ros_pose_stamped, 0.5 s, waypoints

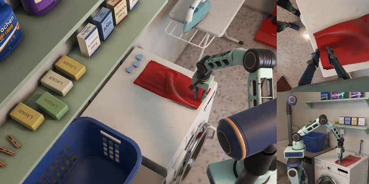R 544 28 894, 1 0 -100, 71 70 1, 26. Camera -382 515 2478, 55 -9 -83, -23 -97 -4
pose: {position: {x: 0.5438, y: 0.0279, z: 0.8940}, orientation: {x: 0.386, y: 0.922, z: 0.003, w: 0.003}}
gripper: {position: 0.0257}

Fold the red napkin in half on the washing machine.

pose: {position: {x: 0.5395, y: 0.0328, z: 0.8701}, orientation: {x: 0.387, y: 0.922, z: 0.002, w: 0.003}}
